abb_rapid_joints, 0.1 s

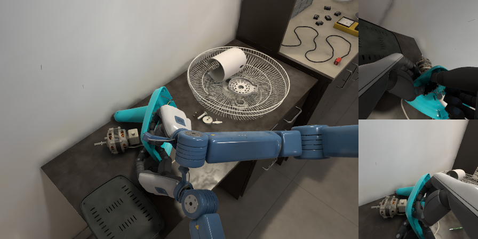R joints 39 9 -57 98 -20 -99 109, 806 21 877, 55 16 -82, 57 -79 22, 0, tips 24 55 154, 27 75 157, 9 62 101, -14 58 90, -30 56 81. L joints 6 12 -31 106 -29 -46 143, 775 45 816, 76 -63 -17, -56 -76 32, 16, tips 22 -49 175, 33 -86 177, 9 -87 177, -14 -61 80, -32 -59 72. Torso joints 363. Camera 324 402 1636, 45 -48 -75, -72 -69 2
T_ROB_R: MoveAbsJ [39.4,8.6,-56.6,98.1,-20.3,-98.8,109.1], vmax, fine, tool0;
T_ROB_R: g_MoveTo 0.0;
T_ROB_R: Set_thumb [24.4,54.6,154.2];
T_ROB_R: Set_index [26.8,75.0,156.6];
T_ROB_R: Set_middle [8.8,61.7,101.5];
T_ROB_R: Set_ring [-13.7,57.9,89.9];
T_ROB_R: Set_little [-30.0,55.6,81.2];
T_ROB_L: MoveAbsJ [6.1,11.5,-30.6,105.7,-29.3,-45.5,143.4], vmax, fine, tool0;
T_ROB_L: g_MoveTo 16.4;
T_ROB_L: Set_thumb [21.6,-48.9,175.3];
T_ROB_L: Set_index [32.8,-86.4,177.4];
T_ROB_L: Set_middle [9.2,-86.7,176.7];
T_ROB_L: Set_ring [-13.9,-61.1,79.5];
T_ROB_L: Set_little [-31.5,-59.3,72.2];
Set_torso [363.4];

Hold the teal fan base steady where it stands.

T_ROB_R: MoveAbsJ [39.4,8.6,-56.6,98.4,-20.4,-99.1,109.0], vmax, fine, tool0;
T_ROB_R: Set_thumb [24.5,55.1,153.9];
T_ROB_R: Set_index [27.0,74.0,156.9];
T_ROB_R: Set_middle [8.6,61.6,102.1];
T_ROB_R: Set_ring [-13.8,57.2,90.6];
T_ROB_R: Set_little [-29.6,55.6,81.0];
T_ROB_L: MoveAbsJ [6.1,11.3,-30.6,105.6,-29.6,-45.7,143.5], vmax, fine, tool0;
T_ROB_L: g_MoveTo 1.8;
T_ROB_L: Set_thumb [22.6,-56.7,173.0];
T_ROB_L: Set_index [32.3,-83.3,176.4];
T_ROB_L: Set_middle [9.0,-84.6,175.7];
T_ROB_L: Set_ring [-14.1,-61.2,79.5];
T_ROB_L: Set_little [-30.5,-59.2,72.3];
